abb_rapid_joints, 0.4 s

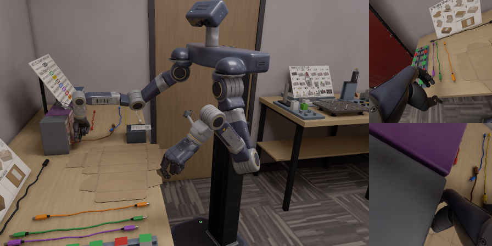R joints 31 58 -42 45 22 -93 110, 615 -380 56, 25 36 -90, -31 -85 -42, 14, tips 15 30 124, 23 58 125, 8 60 125, -11 43 56, -22 42 51. L joints 90 29 -55 123 49 -99 3, 379 332 176, 2 -21 -98, -100 -9 0, 29, tips 15 -25 124, 24 -69 126, 6 -69 125, -10 -40 66, -22 -39 59. Torso joints 650. Base. Camera 739 1084 667, -44 -83 -35, -89 46 2
T_ROB_R: MoveAbsJ [31.0,58.2,-42.0,45.1,21.7,-92.7,110.2], vmax, fine, tool0;
T_ROB_R: g_MoveTo 14.3;
T_ROB_R: Set_thumb [14.7,29.8,124.1];
T_ROB_R: Set_index [22.6,58.4,125.4];
T_ROB_R: Set_middle [7.6,59.7,125.1];
T_ROB_R: Set_ring [-10.5,42.7,55.9];
T_ROB_R: Set_little [-22.1,41.8,50.9];
T_ROB_L: MoveAbsJ [90.3,28.7,-55.2,123.1,48.5,-98.7,2.9], vmax, fine, tool0;
T_ROB_L: g_MoveTo 29.2;
T_ROB_L: Set_thumb [14.8,-24.7,124.1];
T_ROB_L: Set_index [24.1,-68.7,125.6];
T_ROB_L: Set_middle [6.0,-69.0,125.2];
T_ROB_L: Set_ring [-9.8,-40.0,66.0];
T_ROB_L: Set_little [-21.7,-39.5,59.4];
Set_torso [650.3];
Set_base [0.0,0.0,0.0];

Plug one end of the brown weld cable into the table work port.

T_ROB_R: MoveAbsJ [28.7,60.7,-41.4,39.3,22.1,-90.0,109.4], vmax, fine, tool0;
T_ROB_R: g_MoveTo 0.2;
T_ROB_R: Set_thumb [21.0,62.3,110.2];
T_ROB_R: Set_index [20.4,42.4,119.1];
T_ROB_R: Set_middle [5.6,43.7,117.2];
T_ROB_R: Set_ring [-10.8,42.9,55.7];
T_ROB_R: Set_little [-21.6,41.5,51.0];
T_ROB_L: MoveAbsJ [89.8,28.9,-55.3,122.7,48.3,-98.4,3.2], vmax, fine, tool0;
T_ROB_L: g_MoveTo 29.1;
T_ROB_L: Set_thumb [15.1,-25.3,124.1];
T_ROB_L: Set_index [24.0,-68.7,125.6];
T_ROB_L: Set_middle [5.9,-69.1,125.2];
T_ROB_L: Set_ring [-9.8,-40.1,65.8];
T_ROB_L: Set_little [-21.5,-39.6,59.3];
Set_base [-0.1,0.0,0.0];
